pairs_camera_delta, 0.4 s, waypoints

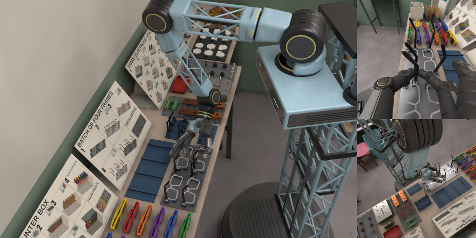R 68 170 1647, -24 96 -14, -95 -20 26, 3, tips 0 -14 175, 30 96 176, 0 12 178, -30 96 176. Camera 1390, -7 -70 -71

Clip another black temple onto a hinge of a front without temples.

position x=+0 y=+2 z=+4 grip=-3 thumb thumb_x=+0 thumb_y=+9 thumb_z=-3 index index_x=+0 index_y=+0 index_z=+0 middle middle_x=+0 middle_y=-16 middle_z=-7 ring ring_x=+0 ring_y=+0 ring_z=+0
